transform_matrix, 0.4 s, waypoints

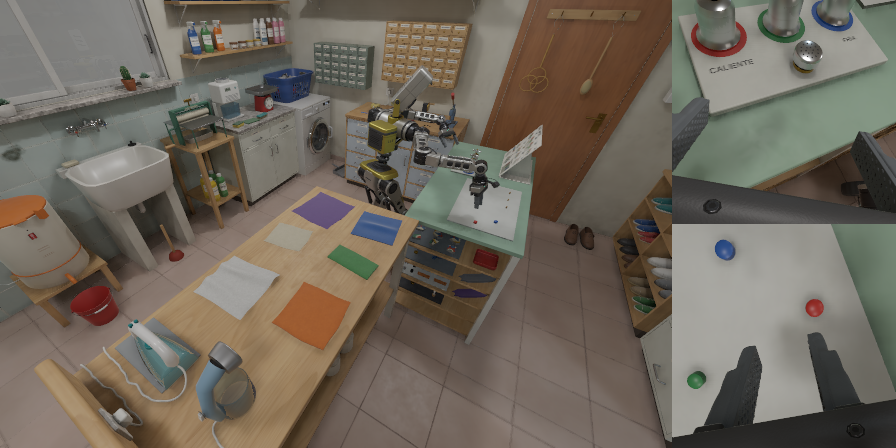R -13 -734 950, 6 -25 -97, -98 -22 0, 37. L 519 -142 953, -11 -77 -63, -99 14 0, 110. Base. Camera -1332 -1322 1797, 44 64 -63, 83 -56 1
right matrix: 0.213 -0.975 0.060 -0.013 -0.942 -0.222 -0.251 -0.734 0.258 -0.003 -0.966 0.950; gripper: 0.037
left matrix: -0.091 -0.990 -0.112 0.519 -0.623 0.144 -0.769 -0.142 0.777 0.000 -0.630 0.953; gripper: 0.110
base: 0.000 0.000 0.000

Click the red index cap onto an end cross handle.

right matrix: 0.203 -0.978 0.053 -0.039 -0.944 -0.210 -0.255 -0.760 0.261 0.002 -0.965 0.906
left matrix: -0.092 -0.990 -0.112 0.519 -0.623 0.145 -0.769 -0.142 0.777 -0.001 -0.630 0.952
